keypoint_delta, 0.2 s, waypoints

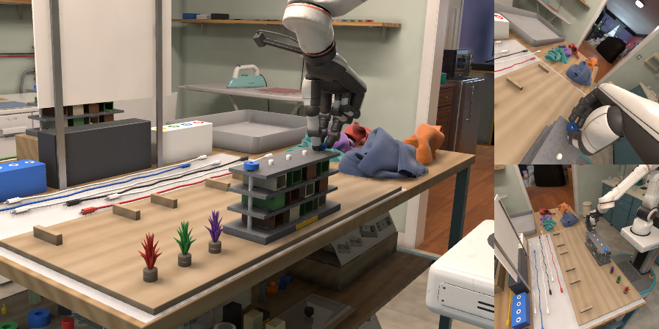R 164 220 1190, -2 100 1, 56 0 83, 16, tips 21 46 176, 34 85 178, 8 81 177, -14 61 79, -31 59 72. Base. Camera 1233, 1 23 97, 100 -3 0

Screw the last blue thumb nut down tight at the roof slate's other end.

R497501500503499520500499481t506519494i498488496m500495498r500500500l501500501 B500500500
